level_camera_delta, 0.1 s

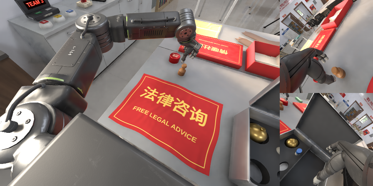R 536 209 -43, 0 100 0, 50 0 87, 81, tips 13 -10 103, 18 89 104, 3 89 105, -11 90 102, -24 88 86. L 235 350 451, 0 100 1, -82 0 -58, 51, tips 13 -8 105, 20 -71 105, 5 -71 105, -8 -34 55, -18 -33 50. Base. Head 30 55. Camera 1240, 0 82 57, 100 0 0

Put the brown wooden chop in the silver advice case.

R500500500500500500500 L500503500t500500500i500500500m500500500l500500500 B500500500 E499500
